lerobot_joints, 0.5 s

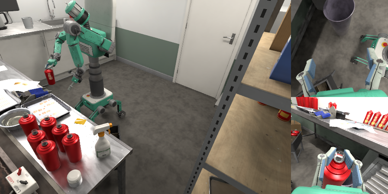R joints -12 73 145 133 -67 21 115, 393 -267 788, 80 57 -18, 58 -82 -1, 20. L joints 128 -5 1 135 -46 39 -7, 384 175 757, 30 -44 -85, -82 -57 0, 116. Torso joints 230. Base. Camera 1020 1516 1622, -65 -50 -57, -64 77 7
{"right_j1.pos": -12.1, "right_j2.pos": 72.8, "right_j3.pos": 145.5, "right_j4.pos": 133.4, "right_j5.pos": -66.8, "right_j6.pos": 20.7, "right_j7.pos": 115.1, "right_grip.pos": 18, "left_j1.pos": 127.7, "left_j2.pos": -4.9, "left_j3.pos": 0.8, "left_j4.pos": 134.9, "left_j5.pos": -45.7, "left_j6.pos": 39.1, "left_j7.pos": -6.8, "left_grip.pos": 100, "t1.pos": 230.4, "forward.pos": 0.0, "left.pos": 0.0, "turn_left.pos": 0.0}

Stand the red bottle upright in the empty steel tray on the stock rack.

{"right_j1.pos": -11.3, "right_j2.pos": 72.8, "right_j3.pos": 144.7, "right_j4.pos": 133.8, "right_j5.pos": -65.2, "right_j6.pos": 21.0, "right_j7.pos": 113.2, "right_grip.pos": 0, "left_j1.pos": 127.4, "left_j2.pos": -4.3, "left_j3.pos": 0.3, "left_j4.pos": 134.9, "left_j5.pos": -46.3, "left_j6.pos": 39.3, "left_j7.pos": -7.0, "left_grip.pos": 100, "t1.pos": 230.5, "forward.pos": -2.3, "left.pos": 15.3, "turn_left.pos": 1.5}
